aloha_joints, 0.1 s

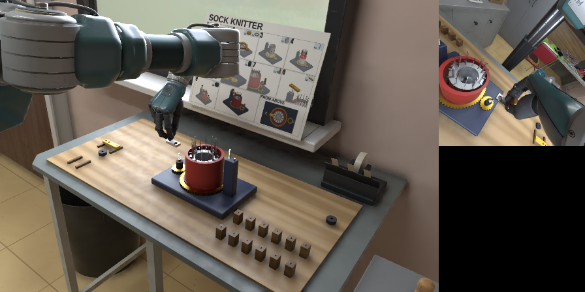R joints 80 20 -100 64 -65 99 47, 509 -68 141, 0 0 -100, -100 6 0, 3, tips 15 37 125, 24 53 125, 6 57 126, -10 43 56, -22 42 51. Torso joints 815. Base. Camera -298 -619 636, 79 39 -48, 46 -89 4
[1.401, 0.350, -1.744, 1.124, -1.142, 1.733, 0.820, 0.03, 0.015, 0.037, 0.125, 0.024, 0.053, 0.125, 0.006, 0.057, 0.126, -0.010, 0.043, 0.056, -0.022, 0.042, 0.051, 0.815, 0.000, 0.000, 0.000]

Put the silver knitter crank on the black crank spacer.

[1.371, 0.366, -1.740, 1.093, -1.136, 1.695, 0.848, 0.00, 0.015, 0.049, 0.121, 0.023, 0.050, 0.124, 0.006, 0.048, 0.122, -0.011, 0.043, 0.056, -0.021, 0.042, 0.051, 0.815, 0.000, 0.000, 0.000]
